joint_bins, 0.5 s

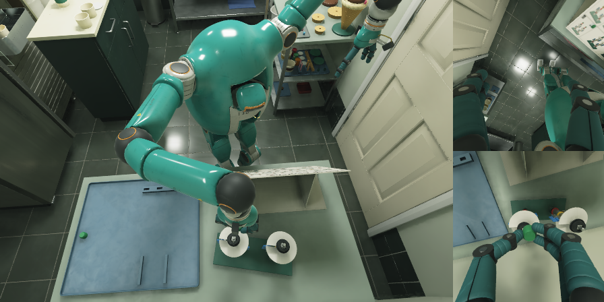R joints 96 70 -66 77 100 -103 -19, 517 -334 304, 2 2 -100, 66 75 3, 13, tips 0 -16 144, 12 13 146, -12 14 146. L joints 7 133 21 115 -44 87 -56, 300 321 360, 0 0 -100, 0 -100 0, 126, tips 0 75 145, 12 -74 147, -12 -74 147. Torso joints 486. Base. Camera 636 -428 939, -44 26 -86, 56 83 -3

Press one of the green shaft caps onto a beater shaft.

142 63 121 43 107 130 106 1 128 128 128 128 128 128 128 128 128 128 128 128 128 128 128 128 255 128 128 128 128 128 128 128 128 128 128 128 128 128
